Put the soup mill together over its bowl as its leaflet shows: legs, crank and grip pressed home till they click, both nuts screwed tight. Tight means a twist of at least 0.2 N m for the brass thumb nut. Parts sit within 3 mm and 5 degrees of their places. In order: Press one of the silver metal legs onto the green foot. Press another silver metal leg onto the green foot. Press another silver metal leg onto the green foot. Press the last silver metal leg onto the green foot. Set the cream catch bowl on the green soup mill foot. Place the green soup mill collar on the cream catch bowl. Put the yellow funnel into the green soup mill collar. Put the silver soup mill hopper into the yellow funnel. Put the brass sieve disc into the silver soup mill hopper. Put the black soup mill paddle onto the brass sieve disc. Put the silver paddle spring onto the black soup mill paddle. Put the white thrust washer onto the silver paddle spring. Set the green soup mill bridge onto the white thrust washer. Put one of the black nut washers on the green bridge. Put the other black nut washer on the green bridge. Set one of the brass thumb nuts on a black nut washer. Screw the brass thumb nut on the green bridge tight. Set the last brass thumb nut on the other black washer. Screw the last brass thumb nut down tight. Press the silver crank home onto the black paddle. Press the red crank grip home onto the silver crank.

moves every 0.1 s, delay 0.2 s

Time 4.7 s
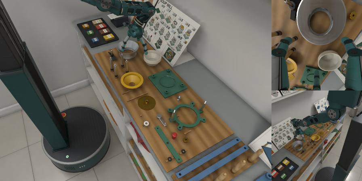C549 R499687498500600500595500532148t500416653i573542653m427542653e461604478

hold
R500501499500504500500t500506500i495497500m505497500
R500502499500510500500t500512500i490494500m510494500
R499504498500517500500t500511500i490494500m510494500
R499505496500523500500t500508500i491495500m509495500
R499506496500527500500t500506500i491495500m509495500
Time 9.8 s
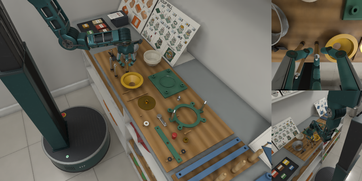C549 R486692467500600501498501400023t500481652i518510653m483510653e420638448

Rt500505500i495497500m505497500
Rt500505500i495497500m505497500
Rt500505500i495497500m505497500
Rt500504498i495497497m505497497
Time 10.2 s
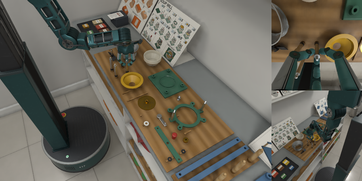C549 R486692467500600501498501400014t500486653i514508653m487508653e420638448

Rt500510494i485492491m514492491
Rt500517490i477487484m522487484
Rt500519489i476486483m523487483
Rt500518490
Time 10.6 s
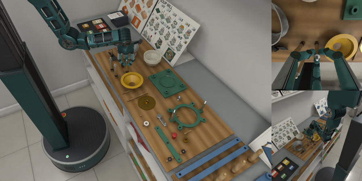C549 R486692467500600501498501400010t500487652i512507653m489507652e420638448

R500496500m522487484
R500489500t500512494i482490489m516491490
R500481500500501500500i483490489
R500475500500504500500
R500469500500510500500t500513493i482489488m517490489
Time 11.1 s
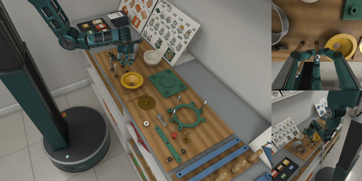C549 R486688467500600501497501400010t500487652i512507652m489507652e420638448

R500463500500516500500t500515491i479488486m519489487
R500458500500519500500t500517490i477487484m521488485
R500456500500520501500i476486483m522487484
R500457500500520501500
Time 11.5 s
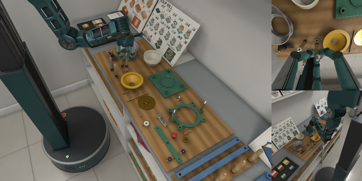C549 R486675467501600501480501402010t500488652i512507652m489507652e420638448

R500460500500519500500
R500466501500517500500
R500473501500513500500
R500483500500508501500
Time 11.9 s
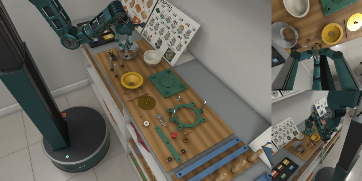C549 R486658467501600501454501411010t500488652i512507652m489506652e424637449

hold
hold
hold
hold
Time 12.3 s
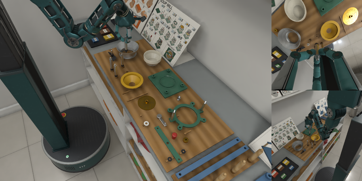C549 R486652467500600501445501416010t500488652i512507652m489506652e426636449

hold
B500500503
B500500509
B500500516
B500500523
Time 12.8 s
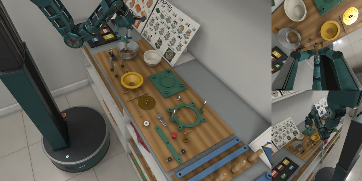C549 R486652468500600501446501416010t500488652i512507652m489506652e426636450

Rm522488485 B500500529
R499499501 B500500535
B500500540
R500500501 B500500546
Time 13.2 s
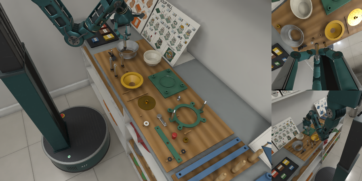C549 R484652477500600501453501412010t500488652i512507652m489506652e425636454

B500500552
B500500558
B500500562
Ri476486482m522489485 B500500566
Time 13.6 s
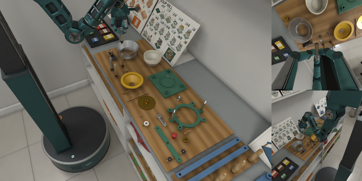C549 R477652493500600501467501406010t500488652i512507652m489506652e423636461

Rm522489485 B500500570
R499499500i476486483m522489486 B500500574
Rm522489485 B500500577
Rm522489485 B500500580
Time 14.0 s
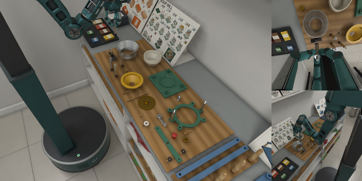C549 R464652512500600501487501401010t500488652i512507652m489506652e418636470

Rm522489485 B500500583
Rm522489486 B500500585
Rm522489486 B500500586
R500500500m522489486 B500500587
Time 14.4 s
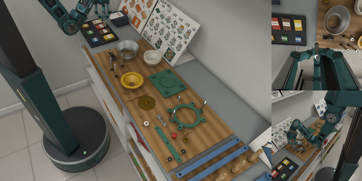C549 R442652533499600500514500401010t500488652i512507652m489506652e410636478

Rm522489486 B500500588
Rm522489486 B500500588
Rm522489486 B500500588
Rm522489486 B500500586
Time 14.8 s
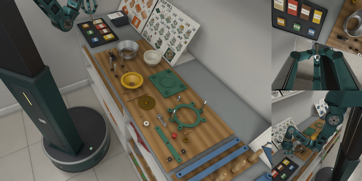C549 R420652545499600500536500407010t500488652i512507652m489506652e399636486

Rm522489486 B500500585
Rm522489486 B500500583
Rm522489486 B500500581
Rm522489486 B500500577
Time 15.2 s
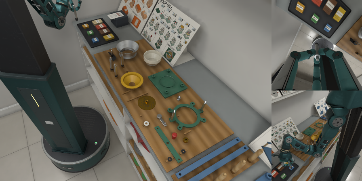C549 R393652552499600500558500419010t500488652i512507652m489506652e388636490

Rm522489486 B500500574
Rm522489486 B500500570
Rm522490486 B500500566
Rm522490486 B500500561
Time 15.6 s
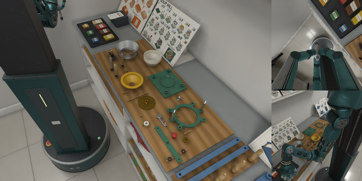C549 R368652553499600500574500433010t500488652i512507652m489506652e377636491

Rm522490486 B500500557
Rm522490486 B500500552
Rt501517491m522490486 B500500546
Rt501517491m522490486 B500500540
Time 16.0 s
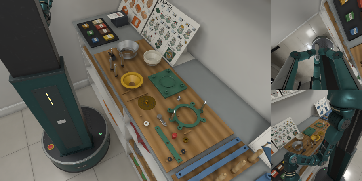C549 R347652549499600500586500448010t500488652i512507652m489506652e369636490

R501500500m522490486 B500500534
Rt501517490i476485482m522490485 B500500528
Rt501517490m522490485 B500500522
Rm522490486 B500500515
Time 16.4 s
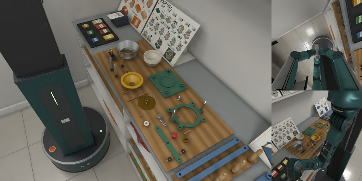C549 R338652546499600500590501456010t500488652i512507652m489506652e364636488

R501500500t501517490m522490486 B500500509
Rt501517490m522490486 B499500503
Rt501517490m522490486 B493500500
R500499500t501517490i476485482m522490486 B484500499
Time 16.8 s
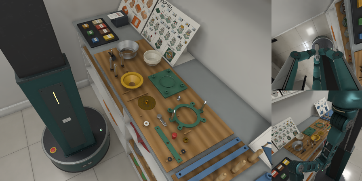C549 R335652545499600500591500459010t500488652i512507652m489506652e362636488

Rt501517490i476485482m522490486 B474500500
R502498496501500500500t501517490i476485482m522490486 B465500500
R502498496t501517490i476485482m522490486 B457500500
Rt501517490i476485482m522490486 B449500499
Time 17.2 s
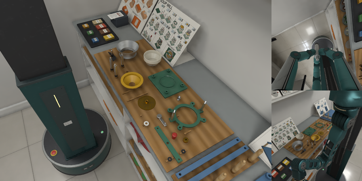C549 R340652537500600500591500459010t500488652i512507652m489506652e367636479

Rt501517490i476485482m522490486 B443500499
Rt501517490i476485482m522490486 B437500500
Rt501517490i476485482m522491486 B433500500
Rt501517490i476485482m522491486 B430500500
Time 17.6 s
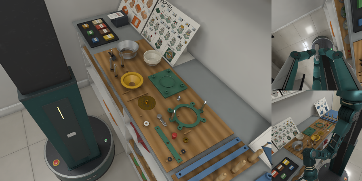C549 R352652512500600500591500459010t500488652i512507652m489506652e378636458

Rt501517490i476485482m522491486 B429500500
Rt501517490i476485482m522491486 B429500500
Rt501517490i476485482m522491486 B430500500
Rt501517490i476485482m522491486 B433500500
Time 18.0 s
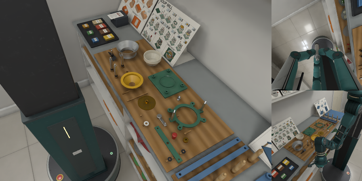C549 R365652489499600500591501459010t500488652i512507652m489506652e392636432

Rt501517490i476485482m522491486 B437500500
Rt501517490i476485482m522491486 B442500500
Rt501517490i476485482m522491486 B448500500
Rt501517490i476485482m522491486 B455500500
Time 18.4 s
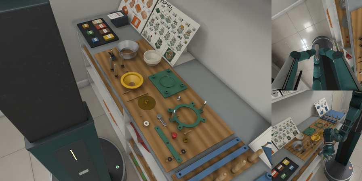C549 R378652464499600500591501459010t500488652i512507652m489506652e404636408

Rt501517490i476485482m522491486 B464500500
Rt501517490i476485482m522491486 B473500500
Rt501517491i476485482m522491487 B482500500
Rt501517491i476485482m522491487 B491500500
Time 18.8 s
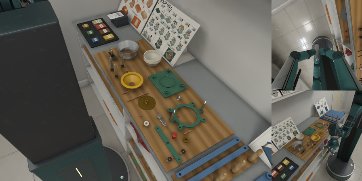C549 R386651449499600501591501459010t500488652i512507652m489506652e412636393

Rt501517491i476485482m522491487 B498500495
Rt501517490i476485482m522491486 B501500484
Rt501517490i476485482m522491486 B501500469
Rt501517490i476485482m522491486 B500500456
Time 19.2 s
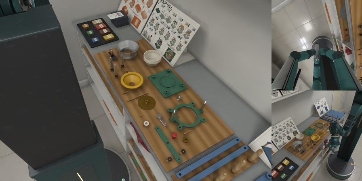C549 R389652450500600500590500456010t500488652i512507652m489506652e414636392

R502499499t501517491i476485482m522491487 B500500444
R503499499t501517491i476485482m522491487 B500500436
Rt501517491i476485482m522491487 B500500429
Rt501517491i476485482m522491487 B500500425
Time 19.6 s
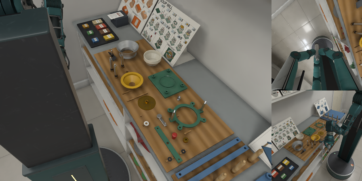C549 R404652454500600500583501444010t500488652i512507652m489506652e421636394

Rt501517490i476484482m522491487 B500500422
Rt501517490i476484482m522491487 B500500424
Rt501517490i476484482m522491487 B500500428
Rt501517491i476484482m522491487 B500500434
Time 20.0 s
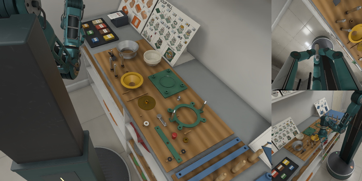C549 R429652457500600500568500427010t500488652i512507652m489506652e432636394

Rt501517491i476484482m522492487 B500500443
Rt501517491i476484482m522492487 B500500453
Rt501517490i476484482m522492487 B500500466
Rt501517490i476484482m522492487 B500500479
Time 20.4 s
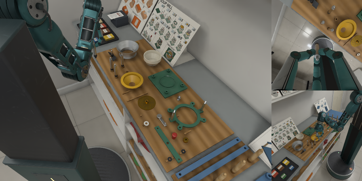C549 R449652455500600500554501416010t500488652i512507652m489506652e440636393

R499500500t501517490i476484482m522492487
R498500500t501517490i476484482m522492487
Rt501517491i476484482m522492487
Rt501517491i476484482m522492487
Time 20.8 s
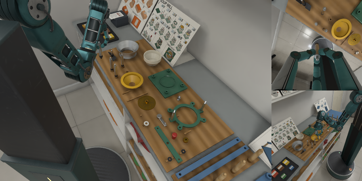C549 R453652454500600500551501414010t500488652i512507652m489506652e442637392

Rt501517490i476484482m522492487
Rt501517490i476484482m522492487
Rt501517490i476484482m522492487
Rt501517490i476484482m522492487
Rt501517490i476484482m522492487
Rt501517490i476484481m521492487
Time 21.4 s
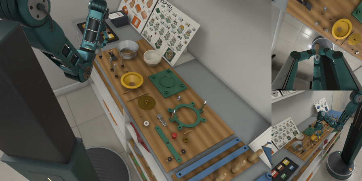C549 R452652454500600500551501414010t500488652i512507652m489506652e442637392

Rt501517490i476484481m521492487
R508499499500502500500t501517490i476484481m521492487
R518498498500505500500t501517490i476484482m521492487
R532497496500509500500t501517490i476484482m521492487
R545496494500512500500t501517490i476484481m521492487
R556495493500515500500t501517490i476484481m521492487
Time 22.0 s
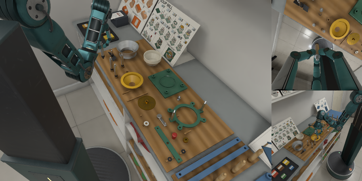C549 R459651453500600500545501411010t500488652i512507652m489506652e445636392

R563495492500516499500t501517490i476484481m521492487
R567495492499517499500t501517491i476484482m521492488
R567494491499518499500t501517491i476484482m521492488
R567494491500518499500t501517491i476484482m521492488
